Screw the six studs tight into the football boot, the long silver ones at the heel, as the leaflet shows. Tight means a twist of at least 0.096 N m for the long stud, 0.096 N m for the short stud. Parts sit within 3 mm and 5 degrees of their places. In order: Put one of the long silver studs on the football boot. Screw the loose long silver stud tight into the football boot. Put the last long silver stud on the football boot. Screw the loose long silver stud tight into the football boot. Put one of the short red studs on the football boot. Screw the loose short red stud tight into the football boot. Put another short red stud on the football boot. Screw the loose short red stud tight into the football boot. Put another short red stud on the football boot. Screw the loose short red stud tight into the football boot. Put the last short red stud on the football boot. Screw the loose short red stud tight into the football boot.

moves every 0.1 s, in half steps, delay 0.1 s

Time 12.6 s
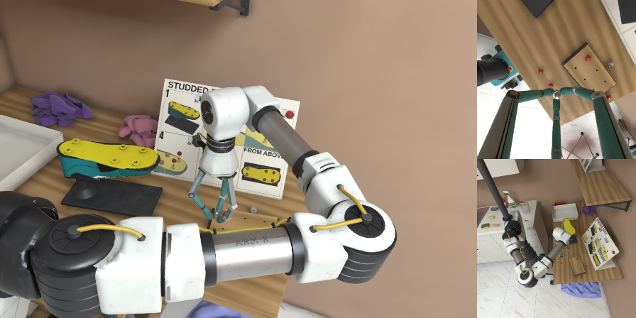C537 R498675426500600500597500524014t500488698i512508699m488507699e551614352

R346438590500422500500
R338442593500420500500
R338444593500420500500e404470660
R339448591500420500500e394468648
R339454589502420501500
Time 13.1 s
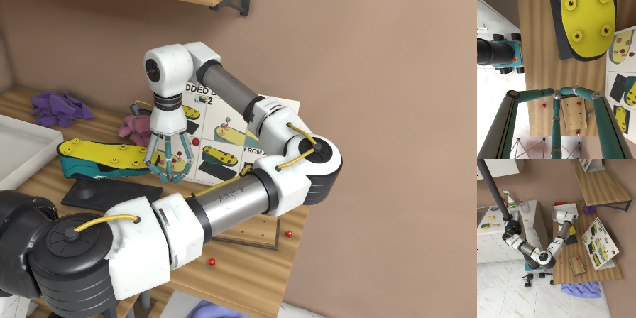C537 R466662446500600499567501574014t500488698i512508699m488507699e533606392

R339460589502422501500
R341466590502424501500
R344470589502426501500
R349474585502428501500
R353480581502430501500
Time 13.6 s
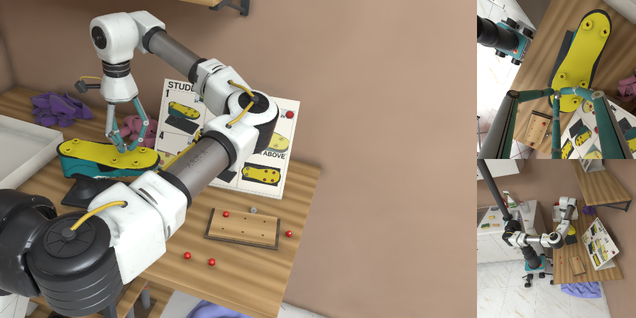C537 R438656462500600499527501596014t500489698i512508699m488506699e512602412

R363488575502434501500t500512496i480487491m521490491
R373500569502438501500
R388512563502444501500
R402522557504450502500
R422536545504456502500
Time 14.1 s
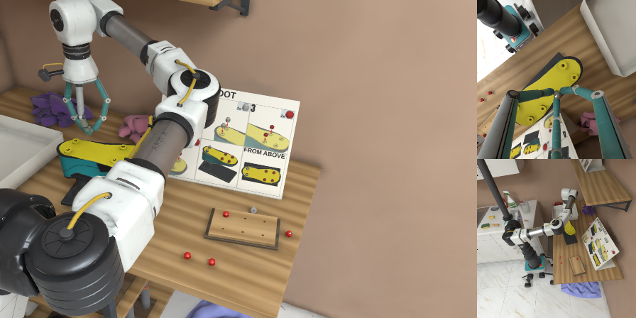C537 R411656477500600499481501598014t500488698i513507699m489507699e481600426

R442546533502464501500
R466538518502474501500i478489490
hold
hold
Ri479489491
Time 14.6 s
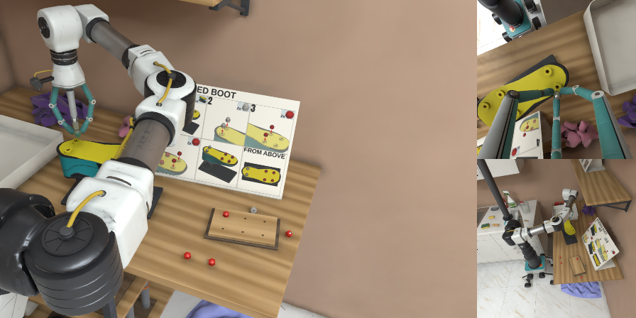C537 R404663482500600499464501593014t500488698i512508699m489507699e474603428

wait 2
R496500498501498498500
R494504494501494498500
R493506492501490498500
R491508491500488500500
R492508489500488500500
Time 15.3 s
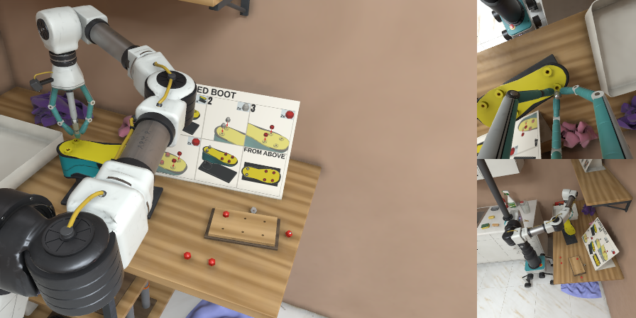C537 R404663482500600500462500592014t500488698i512508699m489507699e474604428

R493510492
R494510494
R495510497
R496510498
R496508498
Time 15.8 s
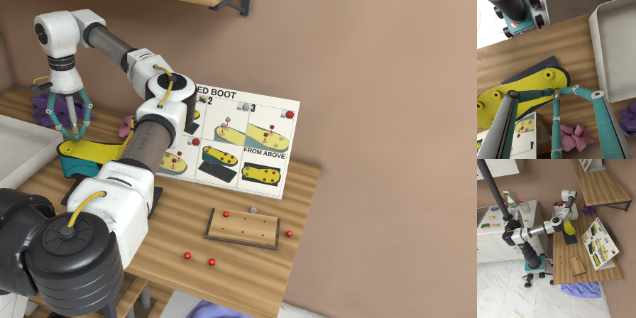C537 R403666480500600500457500590014t500488698i512508699m489507699e474605429

R498508499
hold
R498498499
hold
hold
hold
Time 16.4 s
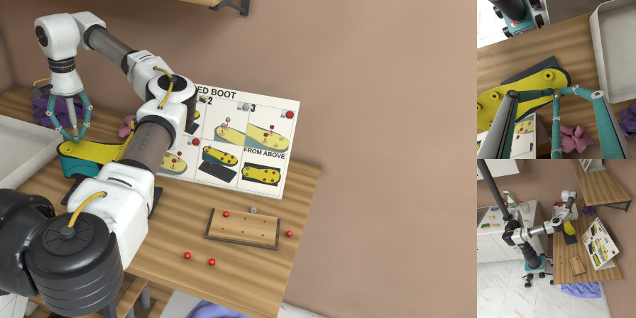C537 R403666480500600500457500590014t500488698i512507699m489506699e474605429

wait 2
R498498499500508500500
R496498498500550500500
R496498498500598500500
R496498498500638500500
R496498500500656500500
